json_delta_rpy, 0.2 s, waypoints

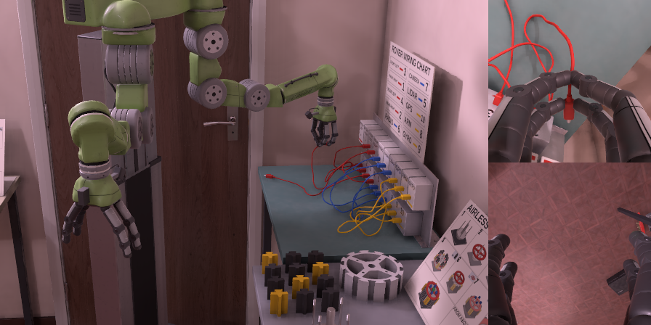R 296 -618 297, 0 0 -100, 100 7 0, 126, tips 18 -74 147, 18 74 147, -18 74 147, -18 -74 147. L 357 588 143, 0 1 -100, -87 49 0, 0, tips 18 5 145, 18 -3 145, -18 -12 146, -18 11 146. Base. Camera 1062 -1501 918, -41 83 -37, 89 45 1

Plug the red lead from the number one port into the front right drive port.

{"right": {"position": {"x": -0.1, "y": 0.2, "z": 0.2}, "thumb": {"thumb_x": 0.0, "thumb_y": 0.1, "thumb_z": 0.0}, "index": {"index_x": 0.0, "index_y": -0.1, "index_z": 0.0}, "middle": {"middle_x": 0.0, "middle_y": -0.1, "middle_z": 0.0}, "ring": {"ring_x": 0.0, "ring_y": 0.1, "ring_z": 0.0}}, "left": {"position": {"x": 13.4, "y": 6.9, "z": 6.5}, "rotation": {"roll": 0.2, "pitch": -0.4, "yaw": -9.0}, "thumb": {"thumb_x": -0.1, "thumb_y": -26.2, "thumb_z": -18.3}, "index": {"index_x": 0.0, "index_y": 36.6, "index_z": -27.9}, "middle": {"middle_x": 0.0, "middle_y": 41.3, "middle_z": -28.7}, "ring": {"ring_x": 0.0, "ring_y": -41.0, "ring_z": -28.6}}}
